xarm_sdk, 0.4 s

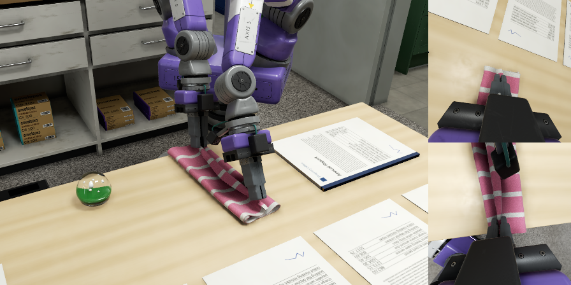R 485 47 31, 34 16 -93, 75 -64 17, 8. L 641 218 33, 49 36 -80, 75 -64 17, 2. Camera 1381 320 602, -83 -22 -52, -27 96 2
right.set_servo_cartesian([484.5, 47.3, 30.8, 169.6, -19.7, 53.2])
right.set_gripper_position(72)
left.set_servo_cartesian([640.9, 217.7, 32.6, 167.9, -35.5, 56.8])
left.set_gripper_position(17)

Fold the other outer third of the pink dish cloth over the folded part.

right.set_servo_cartesian([483.8, 48.4, 31.1, 169.6, -19.7, 53.2])
right.set_gripper_position(235)
left.set_servo_cartesian([640.6, 219.1, 33.1, 167.8, -35.5, 56.8])
left.set_gripper_position(234)
